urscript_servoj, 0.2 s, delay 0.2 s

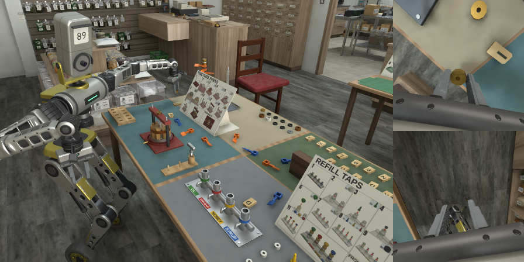R joints 127 90 -109 115 -82 107 -116, 326 -419 182, 0 0 -100, -62 -79 0, 38. L joints 80 93 -85 48 -91 79 122, 250 770 78, 3 15 -99, -22 -96 -16, 32. Torso joints 346. Base. Camera 960 -1083 817, -25 84 -48, 96 29 0
servoj([2.2193, 1.5690, -1.8997, 1.9988, -1.4373, 1.8612, -2.0256]) # right
rq_move(166) # right
servoj([1.3978, 1.6250, -1.4888, 0.8399, -1.5889, 1.3787, 2.1367]) # left
rq_move(182) # left
set_torso([0.346])
set_base([0.000, 0.000, 0.0000])

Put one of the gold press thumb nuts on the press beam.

servoj([1.4008, 1.6291, -1.4803, 0.8481, -1.5959, 1.3893, 2.1409]) # left
rq_move(255) # left
